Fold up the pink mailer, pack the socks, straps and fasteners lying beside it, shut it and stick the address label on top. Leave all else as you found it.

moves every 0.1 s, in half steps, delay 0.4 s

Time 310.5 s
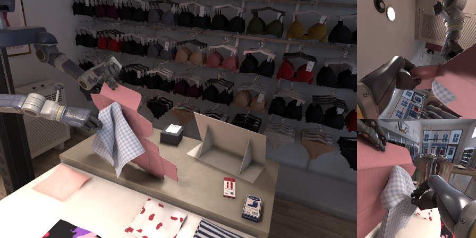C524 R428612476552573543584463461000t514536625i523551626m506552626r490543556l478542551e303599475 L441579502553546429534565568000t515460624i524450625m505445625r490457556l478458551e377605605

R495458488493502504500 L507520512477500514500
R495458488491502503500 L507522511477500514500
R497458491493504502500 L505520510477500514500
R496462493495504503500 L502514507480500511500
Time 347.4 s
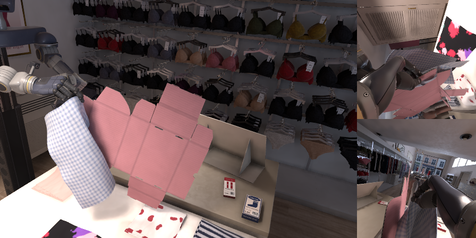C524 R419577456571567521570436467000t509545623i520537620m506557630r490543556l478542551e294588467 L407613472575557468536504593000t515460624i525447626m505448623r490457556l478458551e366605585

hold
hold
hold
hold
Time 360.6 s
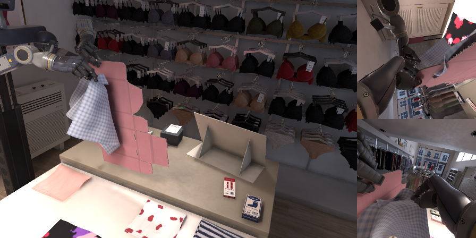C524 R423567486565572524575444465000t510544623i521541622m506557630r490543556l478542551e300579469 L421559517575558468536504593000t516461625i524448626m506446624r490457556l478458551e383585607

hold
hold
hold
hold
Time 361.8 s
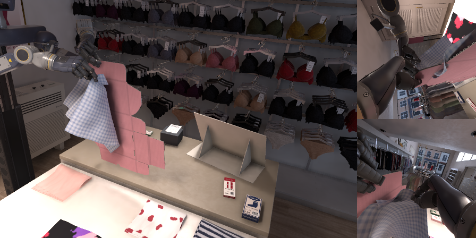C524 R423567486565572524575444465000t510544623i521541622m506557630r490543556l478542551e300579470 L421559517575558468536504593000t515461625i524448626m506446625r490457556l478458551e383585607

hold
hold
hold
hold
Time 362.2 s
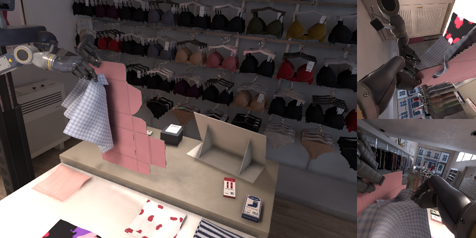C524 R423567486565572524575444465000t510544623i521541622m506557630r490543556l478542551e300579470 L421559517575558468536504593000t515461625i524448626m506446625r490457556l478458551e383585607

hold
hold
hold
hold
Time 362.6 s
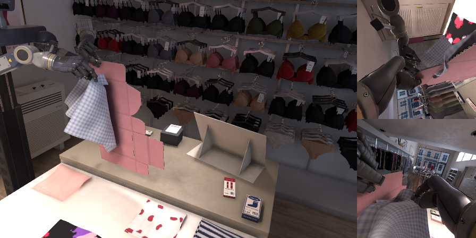C524 R423567486565572524575444465000t510544623i521541622m506557630r490543556l478542551e300579470 L421559517575558468536504593000t515461625i524448626m506446625r490457556l478458551e383585607

hold
hold
hold
hold
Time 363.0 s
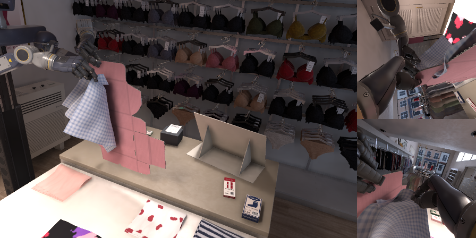C524 R423567486565572524575444465000t510544623i521541622m506557630r490543556l478542551e300579470 L421559517575558468536504593000t515461625i524448626m506446625r490457556l478458551e383585607

hold
hold
hold
hold
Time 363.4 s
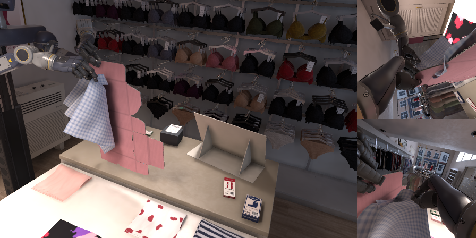C524 R423567486565572524575444465000t510544623i521541622m506557630r490543556l478542551e300579470 L421559517575558468536504593000t515461625i524448626m506446625r490457556l478458551e383585607

hold
hold
hold
hold
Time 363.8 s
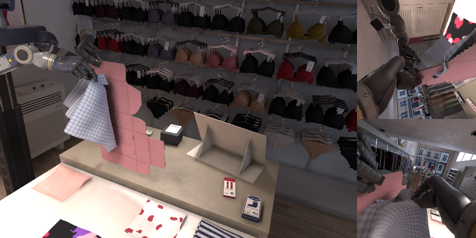C524 R423567486565572524575444465000t510544623i521541622m506557630r490543556l478542551e300579470 L421559517575558468536504593000t515461625i524448626m506446625r490457556l478458551e383585607

hold
hold
R505498518 L510498522t499488496i498506498m499505497l500500501
R513498533501500498500 L521498542498498501500t500479492i497510496m499509495r500500501
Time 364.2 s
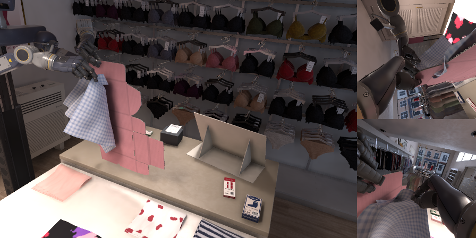C524 R423567486565572524575444465000t510544623i521541622m506557630r490543556l478542551e300579470 L421559517575558468536504593000t515461625i524448626m506446625r490457556l478458551e383585607

R523498547 L530498551495496503500t502471487i496515494m499512493
R531498555499498496500 L534498554
R534498560e536498526 L534498554498498501500r500500499
R530500559499500496500e536494526 L532500554496496501500t502471486i495512494
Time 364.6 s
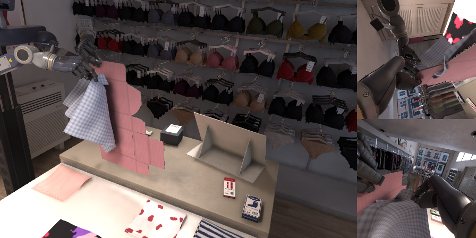C524 R423567487565572524575444465000t510544623i521541622m506557630r490543556l478542551e301578470 L422559518575557468536504593000t515461625i524448626m506446625r490457556l478458551e383585608

R527498556500500494500 L527502554i495511495
R527498554500498494500 L527502554498496501500
R529500555499498496500 L529500555498496501500i497514494l500500499
R531502555499500496500 L531502555498498501500
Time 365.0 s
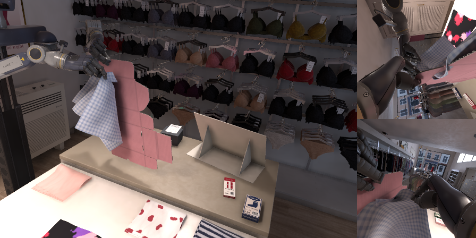C524 R430567498566571525574443466000t510544623i521541622m506557630r490543556l478542551e307578474 L429559529575558468534507594000t514461625i525450626m505447624r490457557l478458551e384588614

R535504557e540498541 L531504555498498501500
R534504560e539492543 L529506555498496501500i494508496m500512493
R532504560e539490545 L531506557498496499500
R531506555 L531506557498498499500t503471487m498514493
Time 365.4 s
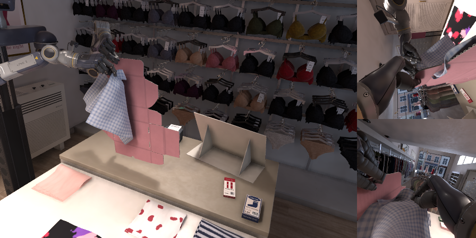C524 R437567510568568526572440467000t510544623i521541622m506557630r490543556l478542551e315579480 L436559541575558468532510594000t514460624i525449626m505447624r490457556l478458551e384591621

R531506555 L532504554498498499500i495511495m496515491
R529508555 L529506549498498501500
R523508547 L526508545t503472487i496513494
R517506534 L523506541498498499500t504472487i497515494m497513493
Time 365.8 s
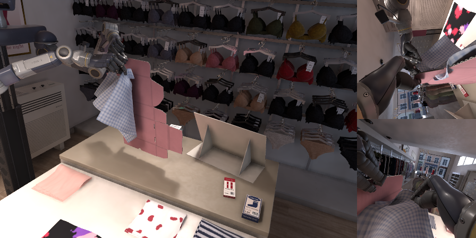C524 R445569523569568525572439467000t510544623i521541622m506557630r490543556l478542551e323577489 L443561553575558469530512595000t514460624i525450625m509447624r490457556l478458551e384593628

R505502516 L512502522
R497498503 L500498506500498500500
Li497512494m496515491
hold
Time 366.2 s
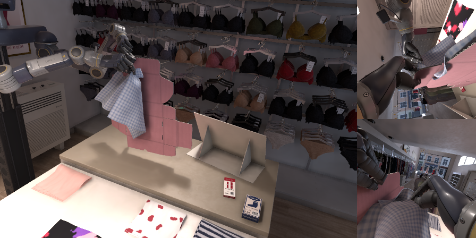C524 R452571535569568525572439467000t510544623i521541622m506557630r490543556l478542551e329577500 L451563565575558468529514595000t513460624i522448625m507447624r490457556l478458551e383594632

Li497510495
Lt505471487i496509496m499513493
hold
R494498498 L496498499
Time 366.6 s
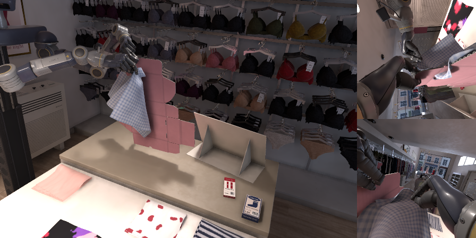C524 R454571537569567525572439467000t510544623i521541622m506557630r490543556l478542551e331577502 L453563568576558469528515595000t514460624i524450625m508447624r490457556l478458551e383595634

Lt504472487i496512495m497515491
hold
hold
Lm498514492
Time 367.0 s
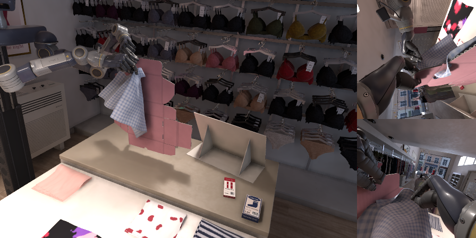C524 R454571537569567525572439467000t510544623i521541622m506557630r490543556l478542551e331577502 L453563568576558469528515595000t514460624i525449625m508447624r490457556l478458551e383595634

hold
hold
hold
Lt505472487m497515491
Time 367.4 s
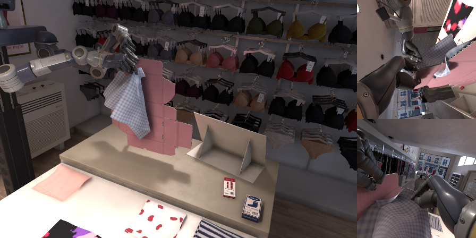C524 R454571537569567525572439466000t510544623i521541622m506557630r490543556l478542551e331577502 L453564568576558469528515595000t514460624i524448626m506447624r490457556l478458551e383595634

hold
Lm498514492
Lm500511494
hold
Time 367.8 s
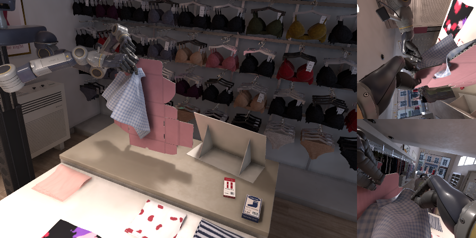C524 R454571537569567525572439467000t510544623i521541622m506557630r490543556l478542551e331577502 L453564568576558469528515595000t514460624i524449626m508447624r490457556l478458551e383595634

hold
Lm499513493
hold
hold
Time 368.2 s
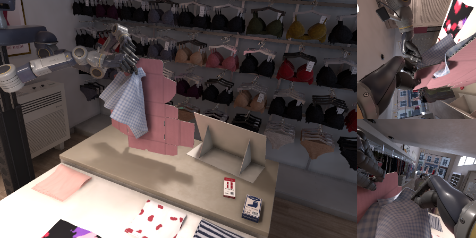C524 R454571537569567525572439466000t510544623i521541622m506557630r490543556l478542551e331577502 L453564568576558469528515595000t514460624i524448626m504447624r490457556l478458551e383595634

hold
Lm500512493
hold
hold
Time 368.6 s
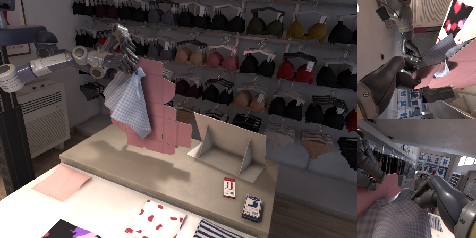C524 R454571537569567525572439467000t510544623i521541622m506557630r490543556l478542551e331577502 L453564568576558469528515595000t514460624i524448626m505447624r490457556l478458551e383595634

Lt504472487m497515491
hold
hold
Lm498513493
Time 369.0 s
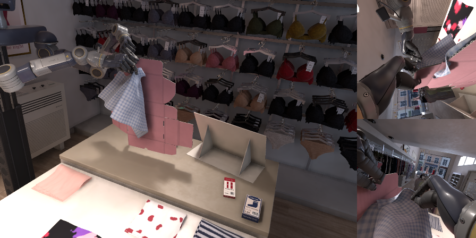C524 R454571537569567525572439466000t510544623i521541622m506557630r490543556l478542551e331577502 L453564568576558469528515595000t515460624i524448626m508447624r490457556l478458551e383595634

hold
hold
Lm496515490
hold
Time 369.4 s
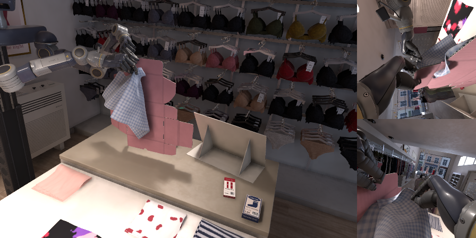C524 R454571537569567525572439467000t510544623i521541622m506557630r490543556l478542551e331577502 L453564568576558469528515595000t514460625i524448626m506447624r490457556l478458551e383595634

Lm497514491
Lm499512494
hold
hold
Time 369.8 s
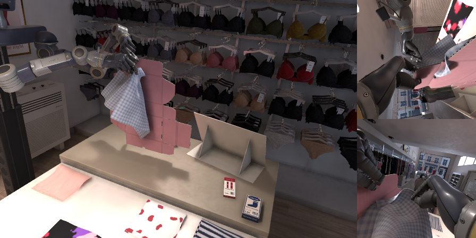C524 R454571537569567525572439466000t510544623i521541622m506557630r490543556l478542551e331577502 L453564568576558469528515595000t515460625i524448626m508447624r490457556l478458551e383595634

Lm501509495
hold
hold
Lt505473488m501512494
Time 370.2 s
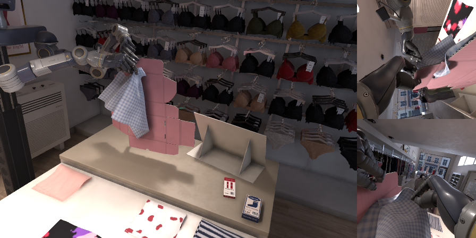C524 R454571537569567525572439466000t510544623i521541622m506557630r490543556l478542551e331577502 L453564568576558469528515595000t514460624i524448626m504447624r490457556l478458551e383595634

hold
Lm499513493
Lm497515491
Lm499514492
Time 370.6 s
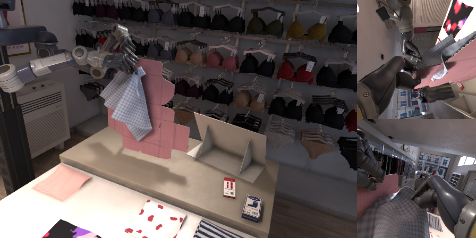C524 R454571537569567525572439466000t511544623i521541622m506557630r490543556l478542551e331577502 L453564568576558469528515595000t514460624i524448626m505446625r490457556l478458551e383595634

Lm500512494
Lm499513493
Lm501511494
hold
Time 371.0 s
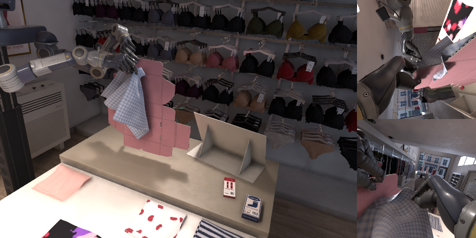C524 R454571537569567525572439467000t511544623i521541622m506557630r490543556l478542551e331577502 L453564568576558469528515595000t514460624i524448626m505447625r490457556l478458551e383595634

Lm498514492
hold
hold
Lm496516490
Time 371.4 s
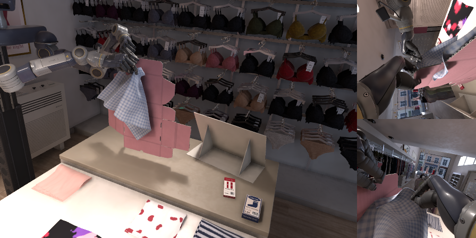C524 R454571537569567525572439466000t511544623i521541622m506557630r490543556l478542551e331577502 L453564568576558469528515595000t514460625i524448626m507447625r490457556l478458551e383595634

hold
Lm497515491
Lm499512493
Lm500511494
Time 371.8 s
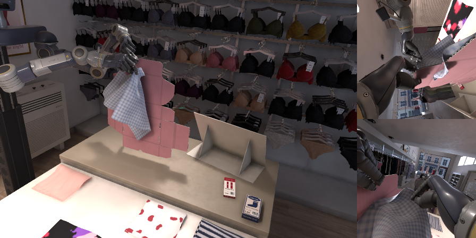C524 R454571537569567525572439467000t511544623i521541622m506557630r490543556l478542551e331577502 L453564568576558469528515595000t515460625i524448626m509447624r490457556l478458551e383595634

Lm501509495
hold
Lm501511494
hold
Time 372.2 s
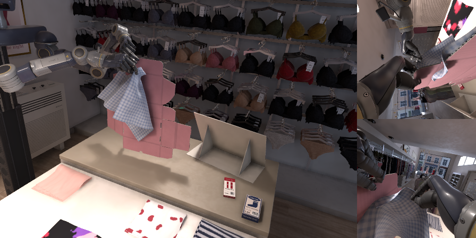C524 R454571537569567525572439466000t511544623i521541622m506557630r490543556l478542551e331577502 L453564568576558469528515595000t514460625i524448626m504447624r490457556l478458551e383595634

Lm500513493
Lm498515492
Lm497516491
hold
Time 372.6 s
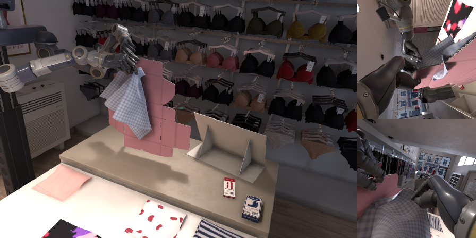C524 R454571537569567525572439467000t511544623i521541622m506557630r490543556l478542551e331577502 L453564568576558469528515595000t514460624i524448626m505446624r490457556l478458551e383595634

Lt504473488m499513493
Lm500511494
hold
hold
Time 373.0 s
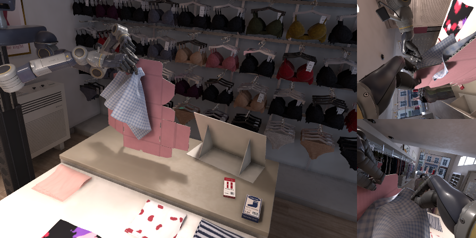C524 R454571537569567525572439466000t511544623i521541622m506557630r490543556l478542551e331577502 L453564568576558469528515595000t514460625i524448626m506447624r490457556l478458551e383595634

hold
hold
hold
hold
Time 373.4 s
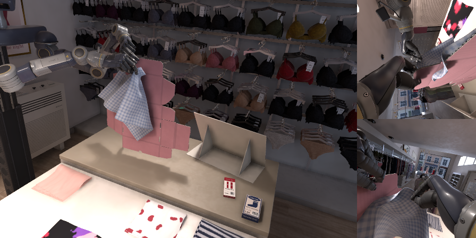C524 R454571537569567525572439467000t511544623i521541622m506557630r490543556l478542551e331577502 L453564568576558469528515595000t514460625i524448626m504447624r490457556l478458551e383595634

hold
hold
hold
hold
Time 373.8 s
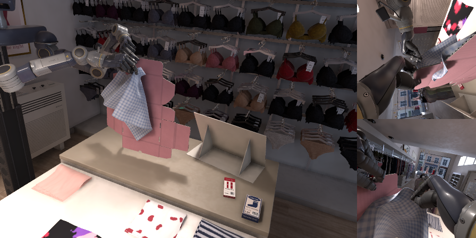C524 R454571537569567525572439466000t511544623i521541622m506557630r490543556l478542551e331577502 L453564568576558469528515595000t514460625i524448626m504447624r490457556l478458551e383595634

hold
hold
hold
hold
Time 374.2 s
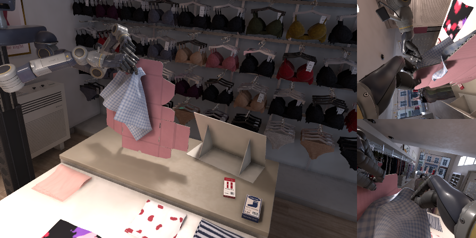C524 R454571537569567525572439466000t511544623i521541622m506557630r490543556l478542551e331577502 L453564568576558469528515595000t514460625i524448626m504447624r490457556l478458551e383595634

hold
hold
hold
hold
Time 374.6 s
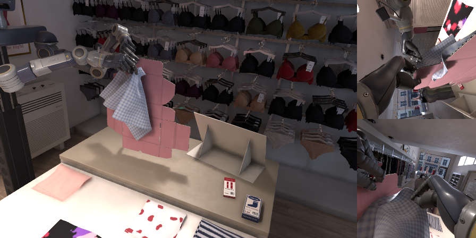C524 R454571537569567525572439466000t511544623i521541622m506557630r490543556l478542551e331577502 L453564568576558469528515595000t514460625i524448626m504447624r490457556l478458551e383595634

hold
hold
hold
hold
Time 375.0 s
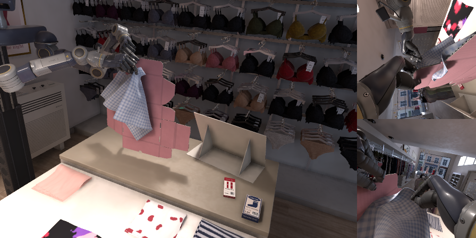C524 R454571537569567525572439466000t511544623i521541622m506557630r490543556l478542551e331577502 L453564568576558469528515595000t514460625i524448626m504447624r490457556l478458551e383595634

hold
hold
Lt503474488m501510494
hold
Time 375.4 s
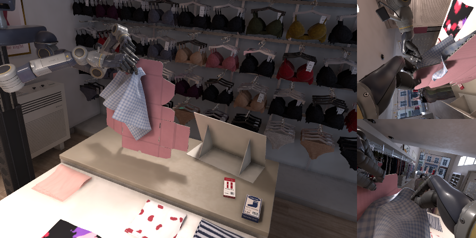C524 R454571537569567525572439467000t511544623i521541622m506557630r490543556l478542551e331577502 L453564568576558469528515595000t514460625i524448626m504447624r490457556l478458551e383595634

hold
Li496513495m500513493
hold
Lm497515491
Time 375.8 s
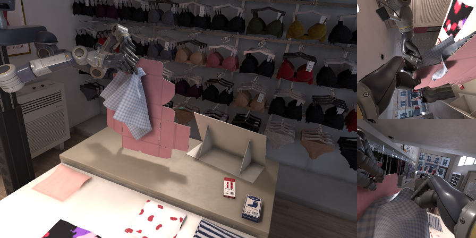C524 R454571537569567525572439466000t511544623i521541622m506557630r490543556l478542551e331577502 L453564568576558469528515595000t514460625i524448626m505447624r490457556l478458551e383595634

Lt504474488i497513494m496516490
hold
Lt504473488i497511495m497515491
Li496507497m500511494
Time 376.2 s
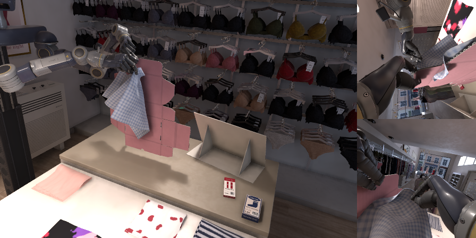C524 R454571537569567525572439467000t511544623i521541622m506557630r490543556l478542551e331577502 L453564568576558469528515595000t514460625i524449626m509447624r490457556l478458551e383595634

hold
Li496508497m498513493
Li496511495m496515491
hold
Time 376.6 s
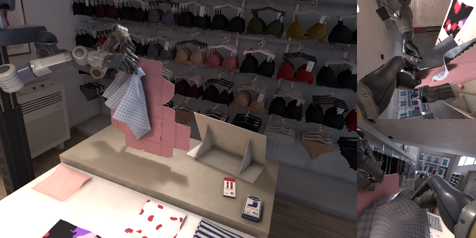C524 R454571537569567525572439466000t511544623i521541622m506557630r490543556l478542551e331577502 L453564568576558469528515595000t514461625i526451625m505448624r490457556l478458551e383595634

hold
Lt504473488i497512495
hold
Lt505473488m498514492
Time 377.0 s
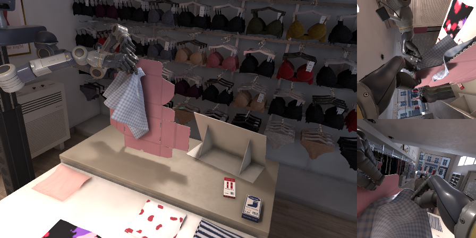C524 R454571537569567525572439467000t511544623i521541622m506557630r490543556l478542551e331577502 L453564568576558469528515595000t514460625i524449626m509447624r490457556l478458551e383595634

hold
Li496510496m499512493
Lm502507497
Li496512495m503506497
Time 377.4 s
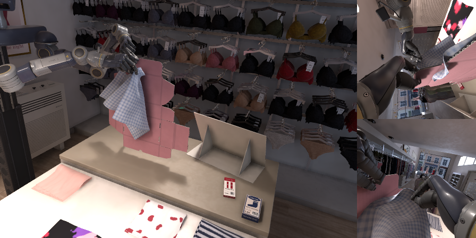C524 R454571537569567525572439466000t511544623i521541622m506557630r490543556l478542551e331577502 L453564568576558469528515595000t514461625i525449626m507448624r490457556l478458551e383595634

Li496513494m502508496
R495504503 L495502503m501511494
R500512508 L497510510498500499500
R502520515 L501520517i497514494m499513493
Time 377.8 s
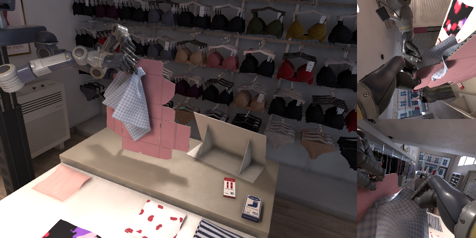C524 R454571537569567525572439467000t511544623i521541622m506557630r490543556l478542551e331577502 L453564568576558469528515595000t514460625i524448626m503448624r490457556l478458551e383595634

R503526518 L504526520498500499500t504474488m498514492
R499526510 L501526511m500512493e493518510
R489518488 L491518487
R481512467e487506473 L481512467500500500500t504473488m497514491
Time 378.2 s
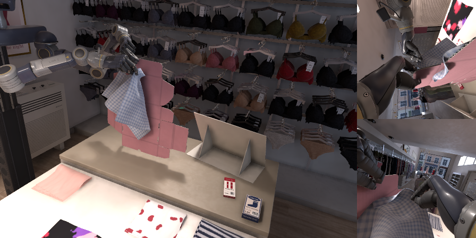C524 R454573538569567525572439466000t510544623i521541622m506557630r490543556l478542551e331578503 L453565569576558469528515595000t514460625i523449626m507447624r490457556l478458551e383596634

R479510460 L475510459
R475506457 L472510456
R471508451500498500500 L470510449502500499500m500511494
R471512445 L471510443
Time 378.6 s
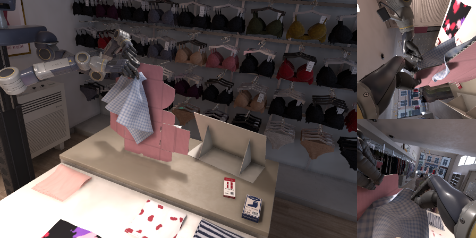C524 R455578540569567525572439467000t511544623i521541622m506557630r490543556l478542551e331581503 L454570571575557468528516595000t514461625i523449626m509448624r490457556l478458551e381600636

R471514445 L474514442504500501500
R471514445502498501500e469504459 L474518442506500502500m497514492
R469516443 L473520444504500499500
R470516441499498502500 L469520443504500499500
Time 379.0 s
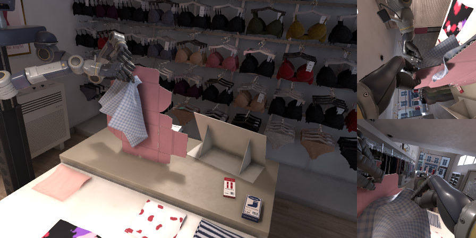C524 R450580530569567525572439467000t510544623i521541622m506557630r490543556l478542551e326583495 L449572561576557468528516595000t513460625i523449626m506447624r490457556l478458551e381603632

R471516445 L469518443504500499500
R471514450 L471518445504500499500
R474516455500498500500e471494472 L473524450506500500500
R476518455 L477528453507500498500
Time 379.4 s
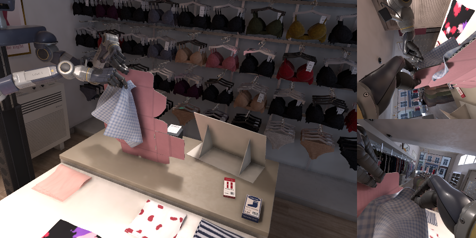C524 R444583517569567526572439467000t510544623i521541622m506557630r490543556l478542551e319586486 L443574548576557469528514595000t513461625i523449626m508448624r490457556l478458551e380604626

R474518455 L477530453507500498500
R472520454 L477530453509500498500t506472488m496514492
R472520454502498501500 L476528455509500498500
R474520456 L476528455507500498500
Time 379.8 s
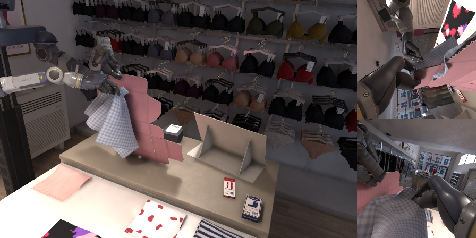C524 R439587505568568527573439468000t510544623i521541622m506557630r490543556l478542551e312586479 L437578535577557471528510595000t513461625i523449626m508448624r490457556l478458551e380604620

R475516459 L476528455507500498500e495496475
R476520463499498502500 L477528458507500498500e497494476
R477522466 L481524461507500498500
R477526466 L480522463507500498500t507472487i498511495m496515490
